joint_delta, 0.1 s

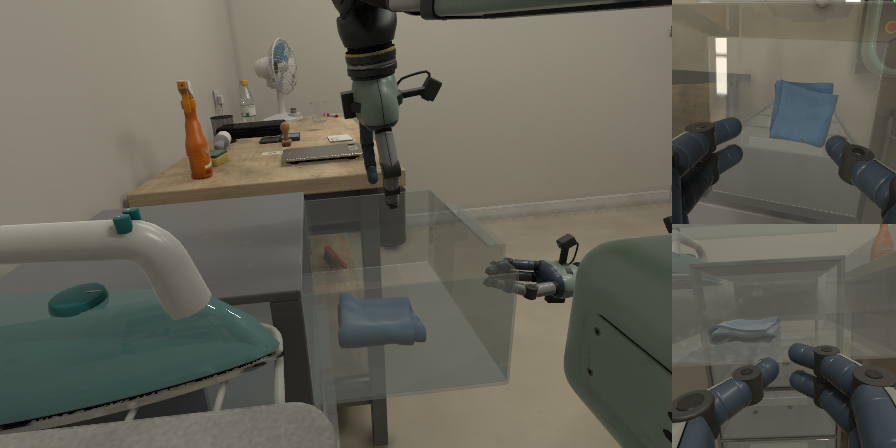R joints -5 51 277 97 -90 -39, 589 117 729, 0 99 10, 100 0 0, 7, tips 0 -12 145, 12 11 147, -12 11 147. L joints 23 95 39 9 -88 -22, 514 322 944, 18 -10 -98, -98 -1 -17, 62, tips 0 40 145, 12 -39 146, -12 -39 147. Torso joints 634. Camera -23 417 1092, 94 -4 -35, -7 -99 -8

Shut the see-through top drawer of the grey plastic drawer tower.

R499505495489511506501t500500500i500500500m500500500 L507503502499496493501t500500500i500500500m500500500
